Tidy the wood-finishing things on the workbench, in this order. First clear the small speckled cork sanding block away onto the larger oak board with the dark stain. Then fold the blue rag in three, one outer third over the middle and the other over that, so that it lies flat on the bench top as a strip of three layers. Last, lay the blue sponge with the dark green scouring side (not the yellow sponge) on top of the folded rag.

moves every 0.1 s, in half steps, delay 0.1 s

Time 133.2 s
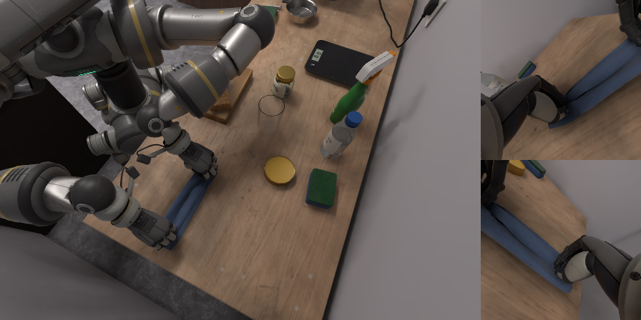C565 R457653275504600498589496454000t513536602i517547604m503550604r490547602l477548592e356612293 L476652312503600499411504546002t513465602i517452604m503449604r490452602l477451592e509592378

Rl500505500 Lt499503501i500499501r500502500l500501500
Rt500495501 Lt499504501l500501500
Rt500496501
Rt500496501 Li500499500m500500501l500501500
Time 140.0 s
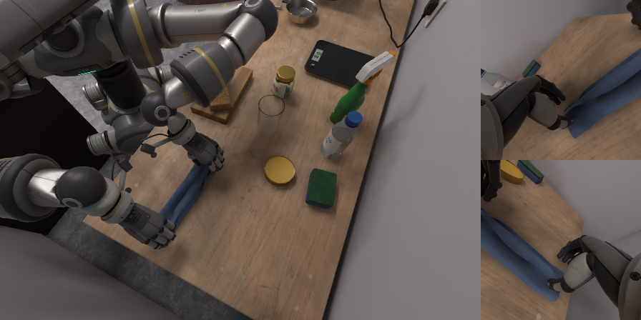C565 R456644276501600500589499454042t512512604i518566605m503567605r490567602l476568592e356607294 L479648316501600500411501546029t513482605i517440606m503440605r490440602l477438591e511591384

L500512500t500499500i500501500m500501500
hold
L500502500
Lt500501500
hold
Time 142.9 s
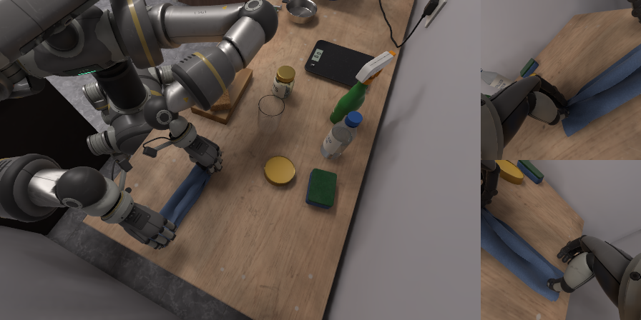C565 R456644276501600499589499454042t512512604i518566605m503567605r490567602l476568592e356607294 L479650315501600500411501546004t513468603i517453605m503448605r490453602l477451592e512592383

Lt500498500m500502500
Ll500501500
Ll500501500
Lt500498500i500502500r500501500l500502500
Lm500501500
Lt500498499r500501500
Lt500497499i500503499m500502500r500502500l500501500
Ll500501500
Lt500495499i500504499
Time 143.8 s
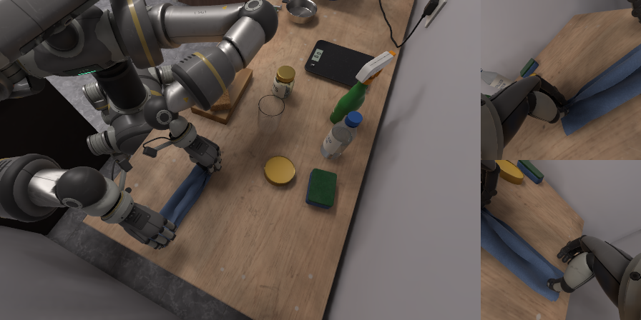C565 R456644276501600500589499454042t512512604i518566605m503567605r490567602l476568592e356607294 L479650315501600500411501546000t513465603i518454605m503452605r489456602l477455592e512592383

L500496500t500494498m500501499
L500490500t500494498i499505499l500501500
L500484500t501493497m500502499r500501500
L498480500t501494498m500501500
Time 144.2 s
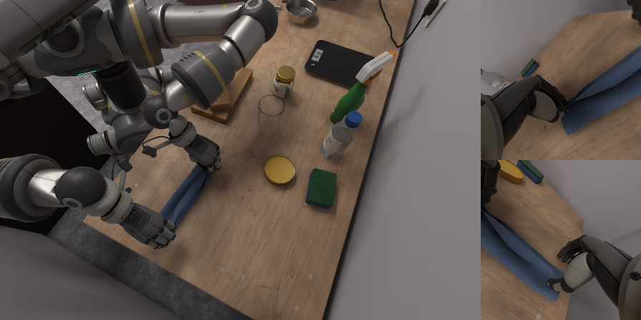C565 R456644276501600500589499454042t512512604i518566605m503567605r490567602l476568592e356607294 L479649315501600500411501546000t513465603i518454605m503453604r490457602l477455592e512592384

L494478500i500506498e498498498
L490476502t501494498m500501500
L490476502l500501500
L488476504
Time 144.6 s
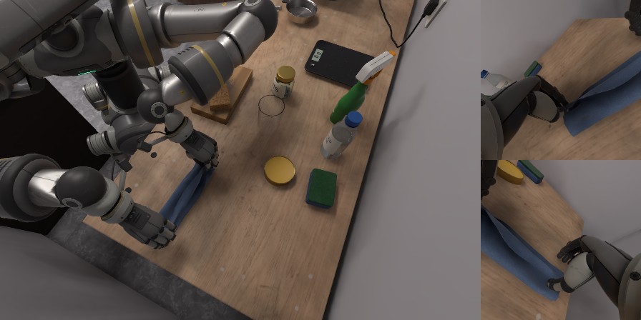C565 R456644276501600500589499454042t512512604i518566605m503567605r490567602l476568592e356607294 L478644316501600500411501546000t513464603i518454606m503454604r490458602l477456592e511591384

L484480505
L482482505
L484482505
L486486504
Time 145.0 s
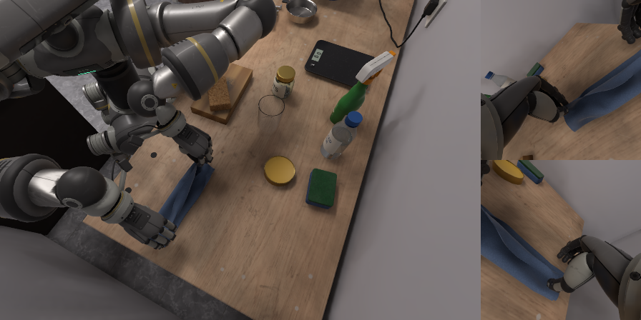C565 R456644276501600500589499454042t512512604i518566605m503567605r490567602l476568592e356607294 L474640317501600500411501546000t513464603i518454606m503454604r490458602l477457592e510588383

L490492504
hold
L498498500
hold
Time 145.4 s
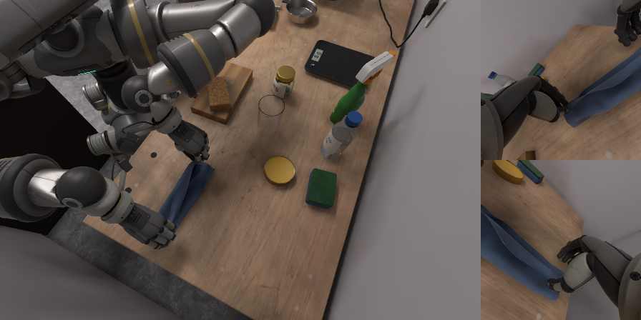C565 R456644276501600500589499454042t512512604i518566605m503567605r490567602l476568592e356607294 L473638317501600500411501546000t513464603i518454606m503454604r490458602l477457592e509586383

hold
hold
R506500514498496498500t500503500i499499500m500499500r500499500l500499500 L502498500500508498500
R511502530498492494500r500497500l500497500 L504496500500516498500
R513502538498490494500i500497500m500497500 L506496500498518500500
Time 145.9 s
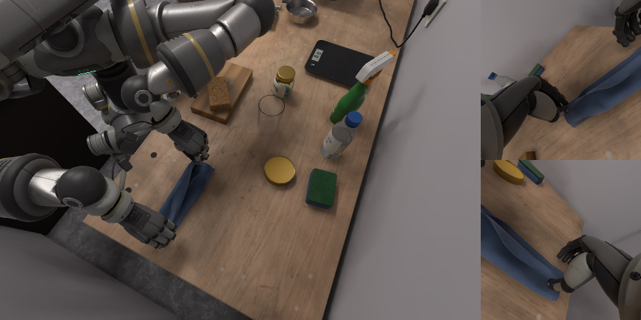C565 R456644277502600499589498455042t512512604i518566605m503567605r490567602l476568592e356607294 L473638317502600500412501548000t513464603i518454606m503454604r490458602l477457592e509586383

R515502535498490492500t500503500i500498500m500499500r500497500l500497500 L506496498498518500500
R515504537496490492500t500501500i500499500m500499500l500499500 L504496498500518500500
R513504538496490492500t500503500i500497500m500496500r500497500l501497500 L504496498500516500500
R513502532498492494500t500502500i500498500m500499500 L504496500500510500500
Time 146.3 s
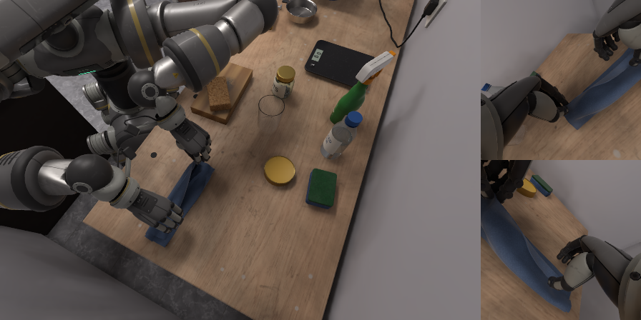C565 R460645285507600497592492462036t513516604i517564605m503565605r490563602l476565592e356609294 L474637317502600499420502559000t513464603i518454606m503454604r490458602l477457592e511587387

R511502526500494496500t500500501i500499500m500499500l500499500
R507502516500496496500t500500501m500499500
Rt500502500i500499500
Rt500502500
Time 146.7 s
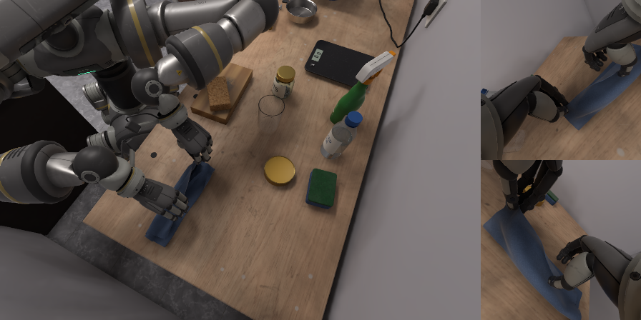C565 R462645291511599496594488467034t513516605i517562605m503563605r490561602l477563592e356610294 L474636317502600499422502563000t513464603i518454606m503454604r490458602l477457592e512588389

Rm500499500l500499500
R500500500i500499500m500499500
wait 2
R502506504
R504514508
R508516504
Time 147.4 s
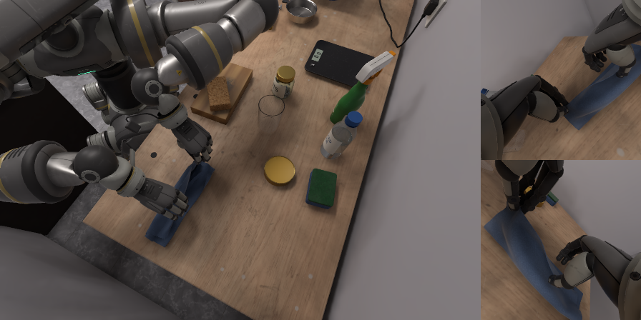C565 R462646291512599496594488467030t513518605i517561605m503561605r490561602l477562592e356610294 L474636317502600499422502563000t513464603i518454606m503454604r490458602l477457592e512588389

R512514498
R514510492
R512508488
R507506482
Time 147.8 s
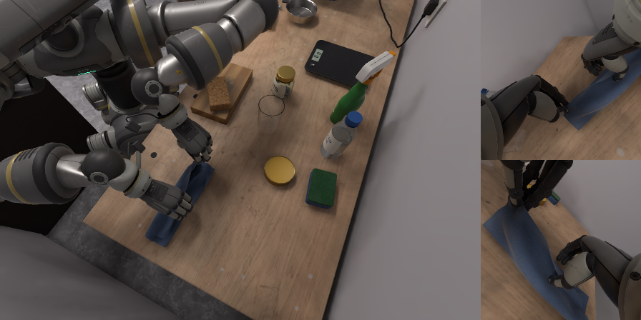C565 R464649291512599496594488467030t513518605i517561605m503561605r490561602l477562592e359612294 L474636317502600499422502563000t513464603i518454606m503454604r490458602l477457592e512588389

R503506480
R499506478
R495506478
R493504478
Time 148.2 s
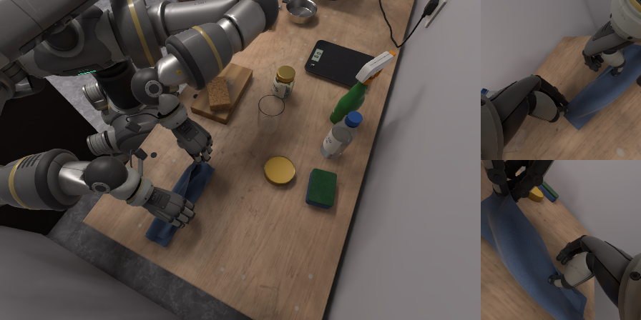C565 R465650287512599496594488467030t513518605i517561605m503561605r490561602l477562592e359613294 L474636317502600499422502563000t513464603i518454606m503454604r490458602l477457592e512588389

R491504478
R491502476498504500500
R491502474498508500500
R491502476500508500500
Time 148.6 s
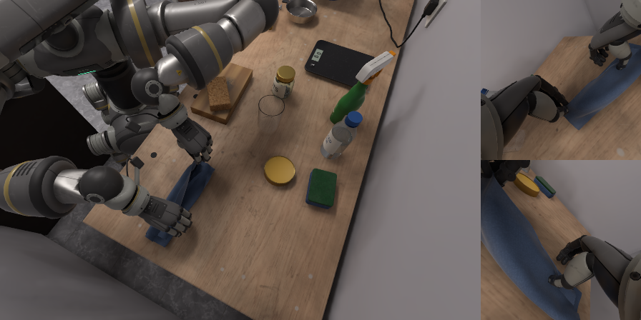C565 R464651282512599496593488466030t513518605i517561605m503561605r490561602l477562592e358614294 L474636317502600499422502563000t513464603i518454606m503454604r490458602l477457592e512588389

R489502478500508500500
R491502480500508500500
R493502482500508500500
R496502488500506500500
